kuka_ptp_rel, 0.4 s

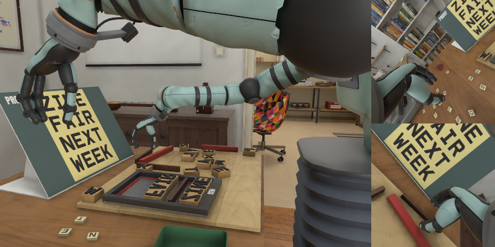R joints 61 30 -41 57 54 -67 50, 686 -187 59, 0 0 -100, 100 4 0, 50, tips 13 8 105, 18 71 105, 3 70 105. L joints 50 74 -26 98 91 -87 55, 569 375 252, 0 0 -100, -100 0 0, 34, tips 12 -16 105, 18 -63 105, 3 -63 105. Torso joints 235. Base. Camera 261 720 313, 28 -94 -17, -96 -29 0

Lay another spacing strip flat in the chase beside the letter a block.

R: PTP_REL {A1 -0.19, A2 0.01, A3 -0.14, A4 -0.28, A5 0.01, A6 1.43, A7 -1.55}
R: GRIP(44.5)
R: SET_thumb({thumb_x -0.2, thumb_y 5.0, thumb_z 0.0})
R: SET_index({index_x 0.0, index_y -6.2, index_z 0.0})
R: SET_middle({middle_x 0.0, middle_y -4.4, middle_z -0.1})
L: GRIP(34.8)
